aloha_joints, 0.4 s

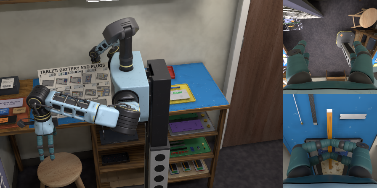R joints 62 110 -108 91 -78 46 61, 195 -624 875, 1 0 -100, -5 100 0, 0, tips 19 -5 108, 19 6 108, -19 5 108, -19 -5 108. L joints -1 121 20 96 123 -103 106, 388 409 1288, 0 0 -100, 0 -100 0, 112, tips 19 66 131, 19 -66 131, -19 -66 131, -19 66 131. Torso joints 790. Base. Camera 177 1414 2227, -11 -80 -59, -99 13 1
[-0.014, 2.104, 0.350, 1.680, 2.154, -1.799, 1.849, 1.00, 0.019, 0.066, 0.131, 0.019, -0.066, 0.131, -0.019, -0.066, 0.131, -0.019, 0.066, 0.131, 1.090, 1.925, -1.890, 1.588, -1.357, 0.800, 1.070, 0.00, 0.019, -0.005, 0.108, 0.019, 0.006, 0.108, -0.019, 0.005, 0.108, -0.019, -0.005, 0.108, 0.790, 0.000, 0.000, 0.000]

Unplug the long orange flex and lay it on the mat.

[-0.013, 2.103, 0.350, 1.681, 2.154, -1.799, 1.849, 1.00, 0.019, 0.066, 0.131, 0.019, -0.066, 0.131, -0.019, -0.066, 0.131, -0.019, 0.066, 0.131, 1.072, 2.034, -1.959, 1.629, -1.306, 0.737, 0.951, 0.00, 0.019, 0.001, 0.103, 0.019, -0.005, 0.100, -0.019, -0.005, 0.100, -0.019, 0.005, 0.100, 0.790, 0.000, 0.000, 0.000]
